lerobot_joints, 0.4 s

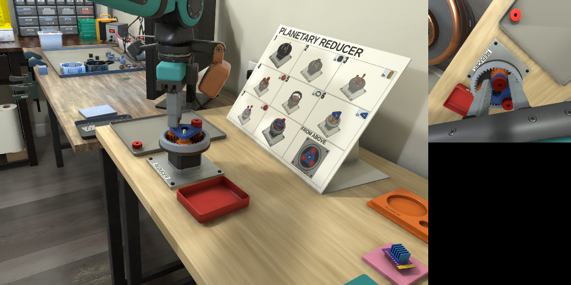R joints -34 -8 113 0 75 64, 475 282 113, 0 0 -100, 49 87 0, 30. Camera 255 -378 394, 39 81 -43, 91 -41 5
{"j1.pos": -34.3, "j2.pos": -8.4, "j3.pos": 113.2, "j4.pos": -0.2, "j5.pos": 75.2, "j6.pos": 63.9, "grip.pos": 27}

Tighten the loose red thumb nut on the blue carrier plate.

{"j1.pos": -34.2, "j2.pos": -8.5, "j3.pos": 113.3, "j4.pos": 0.1, "j5.pos": 74.9, "j6.pos": 0.8, "grip.pos": 27}
